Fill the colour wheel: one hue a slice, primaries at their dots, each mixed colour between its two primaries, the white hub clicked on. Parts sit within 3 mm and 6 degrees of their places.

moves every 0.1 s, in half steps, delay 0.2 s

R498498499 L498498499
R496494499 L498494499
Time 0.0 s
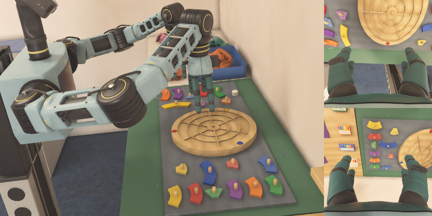C527 R518616492499600500493500600112t519434631i519566631m481566631r481434631e468588440 L503631593501600500507500400112t519566631i519434631m481434631r481566631e445607633

R496482499e501484503 L498482499e503482499
R496464499e501466503 L496464499e503466499
R498446499e501450504 L496446499e503450497
R496438499e502444505 L496436499e504444495
R496434499e502440505 L496434499e504442495
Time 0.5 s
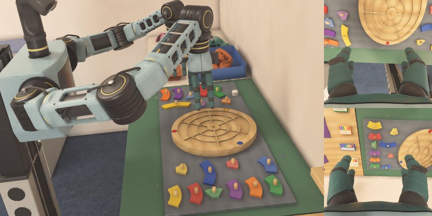C527 R518612492499600500493500600112t519434631i519566631m481566631r481434631e468586440 L503628593501600500507500400112t519566631i519434631m481434631r481566631e445605633

R498438499e501440504 L498438499e503440497
R498442499e501444504 L498442499e503444497
R498450499e501450503 L498448499e503448499
R498452499e501452503 L498450499e501450498
R496460499e503456499 L496460499e500454500
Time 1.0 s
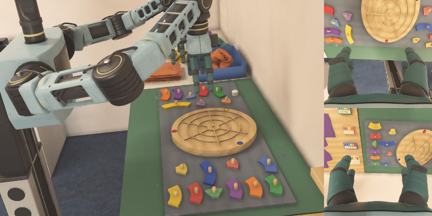C527 R518600492499600500493500600112t519434631i519566631m481566631r481434631e468574441 L503615593501600500507500400112t519566631i519434631m481434631r481566631e445593633

R496474499e501470498 L496474499e500468500
hold
hold
hold
R487514487500488500500t500506500i500494500m500494500r500506500e490498480 L488510504t500494500i500506500m500506500r500494500e490498511
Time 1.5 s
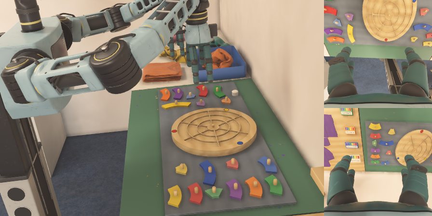C527 R517594492499600500493500600112t519434631i519566631m481566631r481434631e468567440 L503609593501600500507500400112t519566631i519434631m481434631r481566631e445585633

R474534472500474500500t500512500i500488500m500488500r500512500e478496454 L475522512t500488500i500512500m500512500r500488500e474494527
R457560452500458500500t500512500e463504428 L457538521t500488500i500512500m500512500r500488500e454490541
R444576436500444500500t500511500i500489500m500489500r500511500 L444550527t500489500i500511500m500511500r500489500e439494549
R433590424500434500500t500511500i500489500m500489500r500511500 L436560533t500489500i500511500m500511500r500489500
R426598420501428503500t500511500i500489500m500489500r500511500 L432568538t500489500i500511500m500511500r500489500
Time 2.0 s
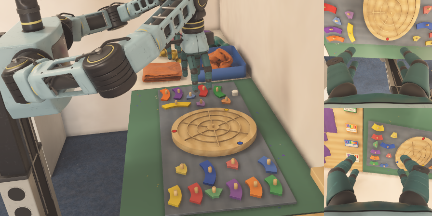C527 R514600487500600499478501597093t519446631i519555632m481555632r481445632e465566434 L499614595501600500507500400093t519554631i519445631m481445631r481555631e441584636

R422602418499426502500t500511500i500489500m500489500r500511500 L430570539t500489500i500511500m500511500r500489500
R418600417499424502500t500511500i500489500m500489500r500510500 L427572541t500489500i500511500m500511500r500489500
R416598417499424502500t500511500i500489500m500489500r500511500 L426572538t500489500i500511500m500511500r500489500
R416598412499424502500t500512500i500489500m500489500r500511500 L426572536t500488500i500511500m500511500r500489500
R417598410499424502500t500512500i500489500m500489500r500511500 L426570536t500488500i500512500m500512500r500488500
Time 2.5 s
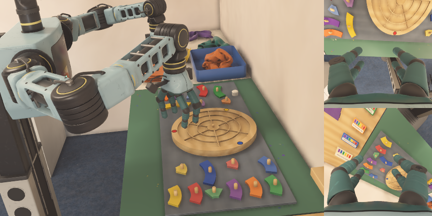C527 R499620471500600499433501574062t519462631i519540632m481540632r481460632e451575415 L485628603501600500507500400062t519538631i519460631m481460631r481540631e425586646

R418598411499426502500t500513499i500488499m500488499r500512499 L428568537t500488500i500512500m500512500r500488500
R426588420499432502500t500506499i500487499m500487499r500513499 L435562535t500494500i500513500m500513500r500487500
R437578432499442502500t500505500i500494500m500494500r500506500 L442554533t500494500i500506500m500506500r500494500
R451558445500454500500i500495500m500495500r500505500 L456542525i500506500m500506500r500494500
R466540459500466500500t500502499i500497499m500497499r500503499 L466532518t500494498i500506498m500506498r500494498
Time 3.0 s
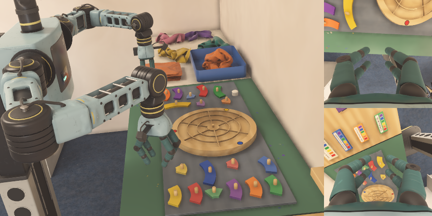C527 R483640454500600500405500532029t519478631i519524631m481524631r481476631e429581402 L471642610501600500507500400030t519522631i519476632m481476632r481524632e408584652

R479522474t500508497i500488496m500488496r500512496 L480518510t500499500i500502500m500502500r500497500
Rt500503499i500496499m500496499r500504499 Li500501500m500501500r500499500
Rt500505499i500492498m500492498r500508498
Rt500496502i500504502m500504502r500496502 Lt500501500
hold
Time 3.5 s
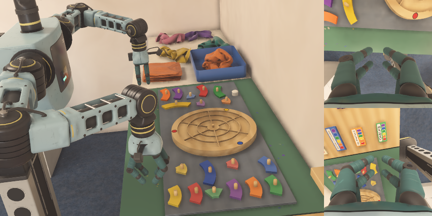C527 R478647447500600500401500513015t519484629i519516629m481516629r481484629e419581399 L466647613501600500507500400022t519519631i519481631m481481631r481519631e401582652

hold
hold
hold
R496498499 L496498499
hold
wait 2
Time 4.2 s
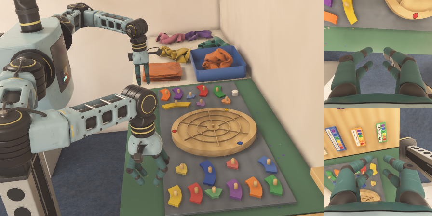C527 R478647447500600500401500513022t519481631i519519631m481519631r481481631e419581399 L466647613501600500507500400023t519520631i519481631m481481631r481519631e401582652

hold
B505504500
B513512499
B521521498
R505500510 B529528498
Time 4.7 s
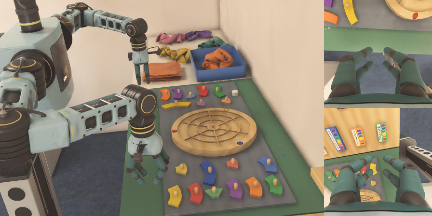C527 R478647447500600500401500513022t519481631i519519631m481519631r481481631e419581399 L466646614501600500507500400023t519520631i519481631m481481631r481519631e401582653

B537534497
B542539497
B545543497
B547545496
B547544496
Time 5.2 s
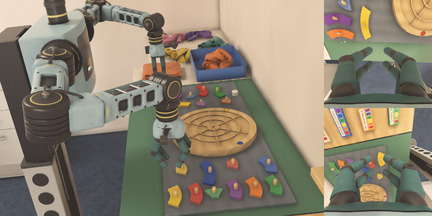C527 R495647466500600500401500514022t519481631i519519631m481519631r481481631e434581416 L485647632501600500506500400023t519520631i519481631m481481631r481519631e418582670

B544542497
B541539497
B536534497
B529527498
B521520498
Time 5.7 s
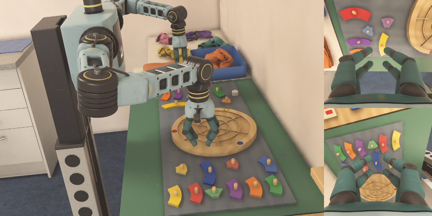C527 R517647489500600499401500516022t519481631i519519631m481519631r481481631e455581440 L509647656500600499504499400023t519520631i519481631m481481631r481519631e443582694

B512512499
hold
hold
hold
L500500500
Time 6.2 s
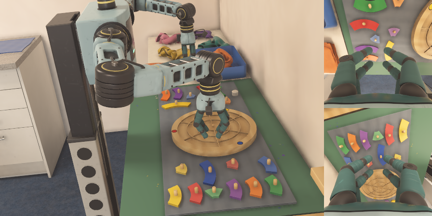C527 R524647497500600499401500516022t519481631i519519631m481519631r481481631e463581449 L517647663501600500504499400023t519520631i519481631m481481631r481519631e453582704

hold
hold
hold
hold
hold
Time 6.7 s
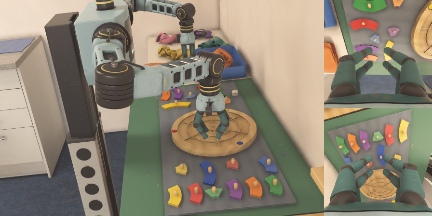C527 R524647496500600500401500516022t519481631i519519631m481519631r481481631e464581449 L517647663500600500504500400023t519520631i519481631m481481631r481519631e453582704

hold
hold
R497530495500486500500 L494530506500504500500
R493564489500470500500 L488564511500508500500
R485604481500452500500 L481606513500512500500
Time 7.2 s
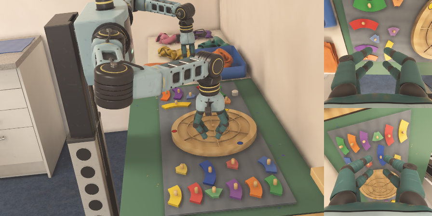C527 R524647496500600500401500516022t519481631i519519631m481519631r481481631e464581449 L517647663501600500504500400023t519520631i519481631m481481631r481519631e453582704

R481630475500440500500 L477632514500514500500
R481640473499434497500 L475642513501516498500
R484636472499436497500 L475634513501516498500
R487612475499446497500 L479610514501512498500
R489584480499460497500 L484580512501510498500
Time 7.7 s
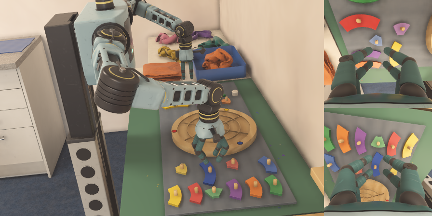C527 R521670492499600500402499480023t519480631i519519631m481519631r481481631e465584450 L514670665500600500495500400023t519520631i519481631m481481631r481519631e454585703

R493548487499476497500 L489548507
R495522494501488498500
L496508501
hold
hold
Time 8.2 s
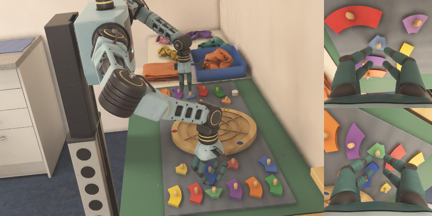C527 R520683489500600499409500459023t519480631i519519631m481519631r481481631e468587451 L511683667501600500490500401023t519520631i519481631m481481631r481519631e456589703

hold
R499518502 L499518497
R501536503 L497534495
R501542503 L497540495
R501536503 L499534497
R500524500 L498524499
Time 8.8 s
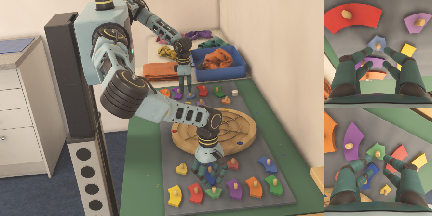C527 R520687489500600499409500459023t519480631i519519631m481519631r481481631e469588451 L511687667501600500490500401023t519520631i519481631m481481631r481519631e456591702

R497514501
L497506501
hold
R498500499
Rt500505500i500495500m500495500r500505500 Lt500495500i500506500m500506500r500495500
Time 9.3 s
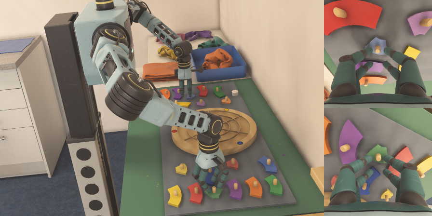C527 R520691489501600499409500459023t519480631i519519631m481519631r481481631e471590452 L511691667501600500490500401023t519520631i519481631m481481631r481519631e458593702

hold
Rt500505500i500495500m500495500r500505500 Lt500495500r500495500
Rt500504500i500495500m500495500r500505500 Lt500499500i500502500m500502500r500498500
Rt500506498i500492497m500492497r500508497 Lt500494498i500509497m500509497r500491497
Rt500502500i500498500m500498500r500502500 Lt500497500i500502500m500502500r500497500
Rt500504498i500495498m500495498r500505498 Lt500495498i500508497m500508497r500492497
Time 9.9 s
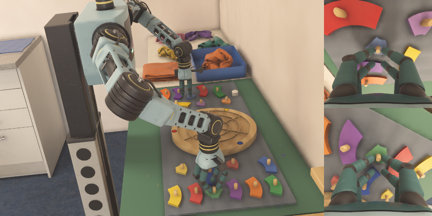C527 R520691489501600499409500459012t519486631i519514631m481514631r481486631e471591452 L511691667501600500490500401012t519515631i519486631m481486631r481514631e458593702

Rt500507497i500490496m500492497r500508497 Lt500492497i500514494m500511495r500489495
Rt500508496i500487494m500490495r500510495 Lt500491496i500515493m500512494r500488494
Rt500507497i500488495m500493497r500507497 Lt500492497i500513494m500508496r500492496
Rt500506498 Lt500493498i500512496m500506498r500494498
R498498499t500507498 Li500511496r500495498
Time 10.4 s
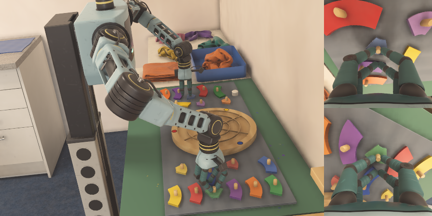C527 R521691489501600499409500459007t519489630i519512630m481506628r481494628e471590452 L511691667501600500490500401007t519512630i519489630m481494628r481506628e458593702

R498496499m500494498r500506498 L498496499t500494498m500505498
R498490499 L498490499i500510496m500504498r500496498
R498482499t500506498i500489496m500495498r500505498 L498480499t500496498i500508497m500502499r500498499
R500470500t500505498i500491497m500497499r500503499 L498468499t500497499i500506498m500501500r500499500
R500460500i500492497m500498499r500502499 L501458498i500505498m500501500r500500501
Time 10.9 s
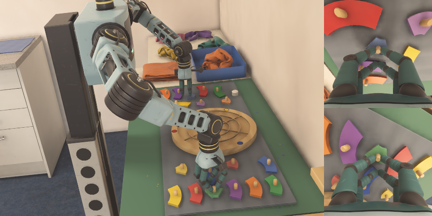C527 R520690489501600499409500459007t519489631i519512630m481506629r481494629e471590452 L511690667501600500490500401007t519512631i519489631m481494629r481506629e458593702

R500460500t500504499i500493498m500499500r500501500 L500456500i500506498m500501500
R498466499t500503499i500494498m500500499r500500499 L498462499m500501500r500499500
R498478499m500501500r500499500 L498476499t500497499i500505498m500500499r500500499
Rt500503499i500495498 Li500504498m500499500
Rt500502499 Lt500498499r500501500
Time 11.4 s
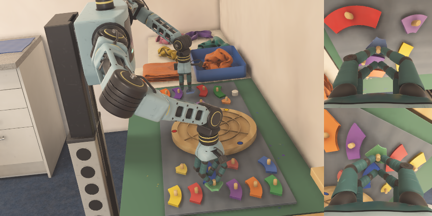C527 R521683489501600499409500459008t519488631i519512631m481507629r481493629e468588451 L511682666501600500490500401008t519513631i519488631m481493630r481508630e456589703

Rt500503499
Ri500494498m500499500r500501500 Lt500496499i500506498m500502500r500498500
Rt500504499i500493498m500498500r500502500 Lt500495498i500508497m500504498r500496498
R501488511500504500500t500505498i500493497m500498499 Lt500494498i500509497m500505498r500495498
R508472530501512498500
R517460560499526497500t500504499i500494498m500499500r500501500 Li500508497m500503499r500497499
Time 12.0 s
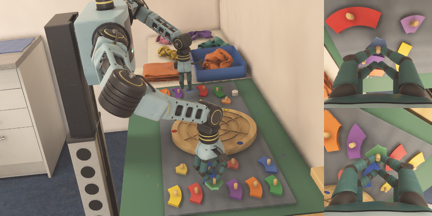C527 R521682489501600499409500459008t519488631i519512631m481507629r481492629e468587451 L511682666501600500490500401008t519513631i519488631m481493629r481507629e455589703

R527456588499540496500t500503499i500495498m500501500r500499500e552510516 Lm500502499
R533462615502554494500e575518528 Lt500496498i500507497r500498499
R538472633502562494500m500501500e596522540 Lt500496499
R542480647502568492500t500502499i500496498r500499500 Lm500501500r500499500
R544488654504572493500 Lm500502499r500498499
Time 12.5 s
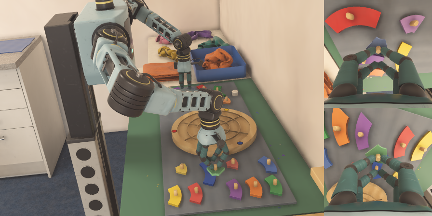C527 R525676502502600499403502477008t519488631i519512631m481508629r481492629e474589453 L511682666501600500490500401008t519512631i519489631m481494629r481507629e455589703

R544492660505574491500t500503499i500495498m500499500r500501500
R544494660507576492500t500504499i500493498m500498500r500503499
R544496660507576492500t500506498i500491497m500496499r500504498 Li500505498m500501500r500499500
R545494658509578490500t500505498 Lt500496499
R545496658509578490500i500493497m500498499r500502499e575538628 Lt500497499m500500501r500500501
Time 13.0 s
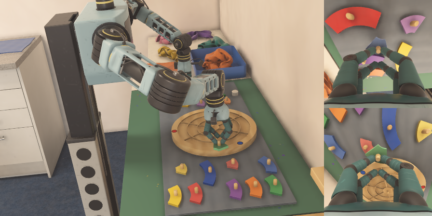C527 R534673532507600498404507527008t519488631i519512631m481508629r481492629e497597467 L511682666501600500490500401008t519513631i519489631m481493629r481507629e455589703

R544498656511578491500t500504499i500494498m500499500r500501500e565532635 Li500505499
R542504647511574491500t500503499i500495498m500501500r500500501 Lt500498499i500504499m500499500r500501500
R536510633511566491500 Li500503499m500498500r500501500
R529514608509554492500i500495499r500499500 Lt500499499r500502500
R521518580506542494500t500502499i500496499m500501500r500499500 Li500502499
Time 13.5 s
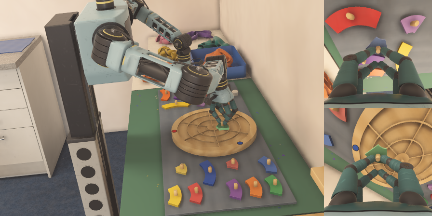C527 R544673564511599499432509573008t519488631i519512631m481507629r481493629e512605494 L511682667501600500490500401008t519513631i519488631m481493630r481508630e455589703

R514516550506528495500 Lt500498500i500504499r500501500
Ri500496499m500501501r500499501 Lt500495499i500507498m500504499r500496499
Rt500503499i500495498r500499500 Lt500494498i500510496m500506497r500493497
Ri500494498m500499500r500501500 Li500509497m500505498r500495498
Lt500496498i500507497m500502499r500498499
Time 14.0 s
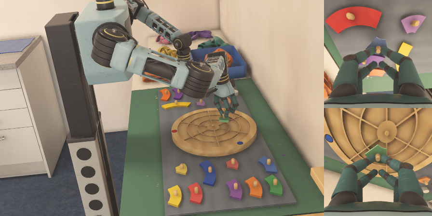C527 R549676581514599499455507589009t519488631i519513631m481508629r481492630e514609510 L511682667501600500490500401009t519513631i519488631m481491630r481509630e455589703

Ri500495498 Lt500497499i500505498m500500501r500500501
Lr500501500
Rr500499500 Li500504498
Ri500496498m500501500 Lt500497500i500504499m500499500r500501500
R499498496i500496499 Lt500498500i500503499
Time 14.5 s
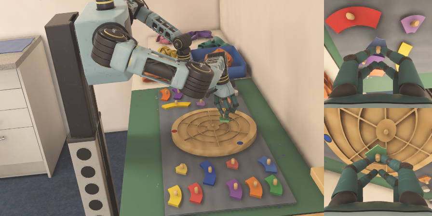C527 R549676581514599500456507590008t519488631i519512631m481508630r481492630e514609510 L511682667501600500490500401008t519513631i519488631m481493630r481508630e455589703

Lm500498500
Ri500495499m500499500r500501500 Li500503499r500502501
R499500497i500494497
Lt500499499
Ri500495498 Li500502499m500499500
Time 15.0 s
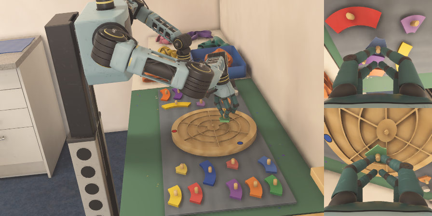C527 R549676581514599500456507589008t519488631i519513631m481509630r481491630e514609510 L511682667501600500490500401009t519513631i519488631m481491630r481509630e455589703

R499502497i500496499m500501500r500499500
R501514496500498500500
R502530494501496498500t500502500 Lt500497499i500505498m500502499r500498499
R501534496 Lt500496499i500507498m500504499r500497499
R499530496 Lr500496499
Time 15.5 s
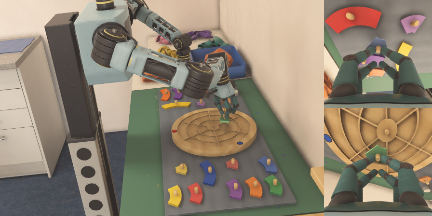C527 R549677581514599500456507589009t519488631i519513631m481508630r481492630e514609510 L511682667501600500490500401009t519513631i519487631m481490630r481510631e455589703

R496520499 Lt500496499i500507498m500503499r500497499
R490514499i500497499m500501500r500499500 Li500506498m500501500
R488508498t500502499i500498499 Lt500497499i500504498m500499500r500501500
R486504498501500503500m500502501r500498501
R492502498501500511500 Lt500498500i500503499m500498501
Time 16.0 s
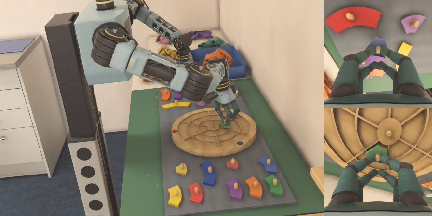C527 R549683581515599500454507589009t519487632i519512631m481509630r481491630e513611510 L511682667501600500490500401008t519513631i519488631m481493629r481507630e455589703

R501504498500500521500 Li500503499r500502500
R504506499500500527500i500496499m500499500r500501500 Lr500502501
R506508500500500527500m500499500r500501500 L498498499t500498499i500502499
R504506499
R501506498i500498499 Lt500499499m500499500
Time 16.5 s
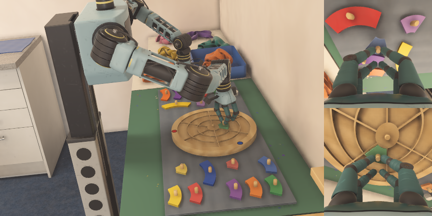C527 R548684580506600500454503589009t519488631i519513631m481510631r481489631e513612512 L511682667501600500490500401009t519513632i519488631m481491630r481509630e455589703

R499504497t500501500i500499500
Rt500499500i500501500m500502500r500498500
Rt500497500i500504500m500504500r500496500
Rt500495500i500505500m500506500r500494500 Lt500498499i500504499m500501500r500499499
Lt500497499r500498499
